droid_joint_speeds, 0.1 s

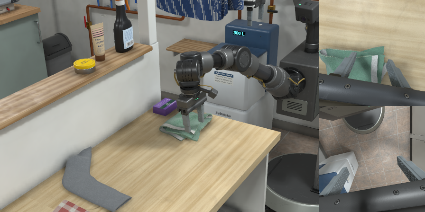R joints 159 -6 -121 67 66 107 -57, 313 51 207, 0 0 -100, 0 100 0, 110. L joints 158 47 108 37 -37 100 59, 180 834 53, -6 -8 -100, 11 99 -9, 69. Torso joints 369. Camera -604 2133 879, 52 -73 -44, -82 -57 -4

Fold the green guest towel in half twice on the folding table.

[0.00, 0.00, 0.00, 0.01, 0.01, 0.00, 0.00, 0.00, 0.08, -0.01, 0.02, 0.02, 0.29, -0.12, -0.37, 0.41, 0.000]
